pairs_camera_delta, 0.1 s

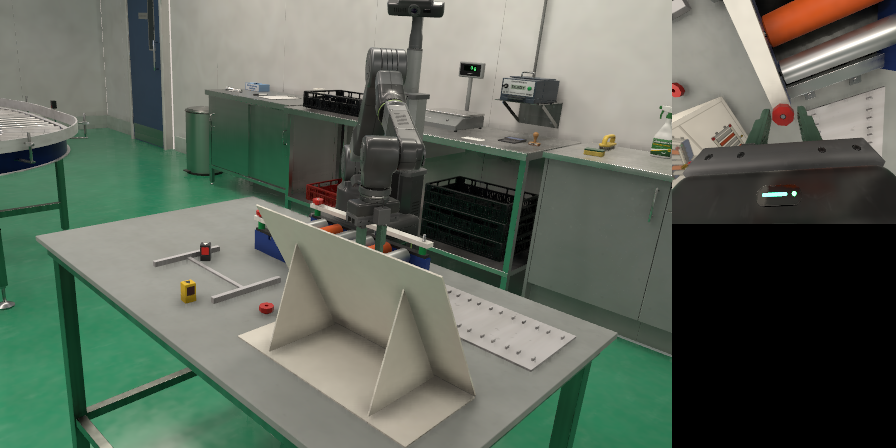R 76 62 1278, -6 95 31, 87 -10 49, 38. Base. Camera 569, 6 -95 -31

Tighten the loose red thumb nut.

position x=-1 y=+0 z=+0 rotation rx=+1.7 ry=-26.1 rz=-8.6 | base forward=+0 left=+0 turn_left=+0.0
